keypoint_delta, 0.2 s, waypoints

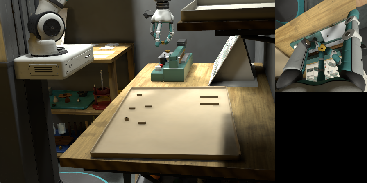R 103 293 1791, -3 100 -2, 100 3 -3, 18, tips 0 -16 146, 98 -32 141, 12 15 146, -9 13 145, -89 -29 145. Base. Camera 438, -2 29 96, 100 6 0

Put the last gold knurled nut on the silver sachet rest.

R506528523515501502485500503t501520487i502499498m489480486r508488492l500500500 B500500500
